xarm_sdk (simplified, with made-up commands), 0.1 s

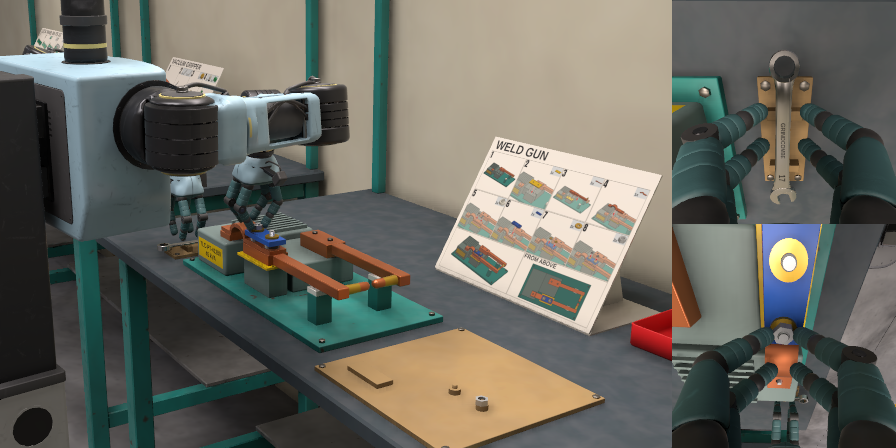R 437 152 129, 1 17 -98, -100 4 0, 15, tips 19 -16 131, 19 16 131, -19 13 130, -19 -14 130. L 449 426 40, 0 0 -100, 11 99 0, 27, tips 19 22 131, 19 -22 131, -19 -22 131, -19 22 131. Base. Camera -527 -1288 611, 61 75 -27, 78 -63 1
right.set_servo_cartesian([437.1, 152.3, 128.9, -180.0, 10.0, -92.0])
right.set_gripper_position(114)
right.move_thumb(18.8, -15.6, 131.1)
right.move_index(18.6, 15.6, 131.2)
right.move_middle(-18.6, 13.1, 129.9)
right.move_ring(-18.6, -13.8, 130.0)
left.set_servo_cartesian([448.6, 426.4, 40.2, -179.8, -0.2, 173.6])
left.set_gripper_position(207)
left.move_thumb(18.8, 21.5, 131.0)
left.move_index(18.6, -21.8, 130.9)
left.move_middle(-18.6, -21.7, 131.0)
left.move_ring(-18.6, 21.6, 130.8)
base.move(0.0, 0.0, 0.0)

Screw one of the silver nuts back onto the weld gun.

right.set_servo_cartesian([445.4, 150.0, 129.7, -180.4, 10.1, -121.8])
right.set_gripper_position(4)
right.move_thumb(18.8, -6.7, 127.6)
right.move_index(18.6, 2.5, 125.7)
right.move_middle(-18.6, 4.0, 126.4)
right.move_ring(-18.6, -4.6, 126.5)
left.set_servo_cartesian([448.6, 426.7, 40.1, -179.9, -0.2, 173.6])
left.set_gripper_position(209)
left.move_thumb(18.8, 21.8, 131.1)
left.move_index(18.6, -22.5, 131.4)
left.move_middle(-18.6, -22.3, 131.4)
left.move_ring(-18.6, 22.2, 131.6)
base.move(0.1, -0.2, 0.0)
